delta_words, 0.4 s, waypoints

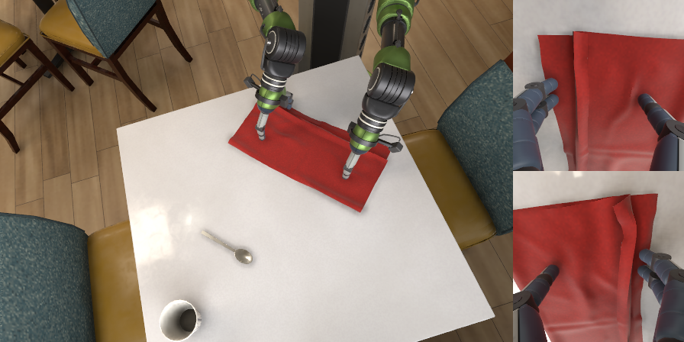R -40 863 519, 0 100 0, 56 0 83, 104, tips 0 -61 146, 12 60 147, -12 60 147. L 175 863 395, 0 100 0, -55 0 -83, 104, tips 0 61 146, 12 -60 146, -12 -60 147. Camera 879, -9 92 39, 99 10 0

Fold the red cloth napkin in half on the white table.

R down 2 tipaway 0 open 1t500500500i500500500 L down 2 tipaway 0 close 1t500500500i500500500m500501500
